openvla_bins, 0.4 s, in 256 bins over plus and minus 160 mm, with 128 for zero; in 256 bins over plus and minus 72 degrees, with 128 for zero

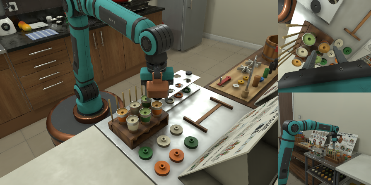R 67 22 732, 6 83 56, 100 -2 -8, 56. Camera 570, -5 -82 -56

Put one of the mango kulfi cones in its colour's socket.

128 146 140 128 128 129 129
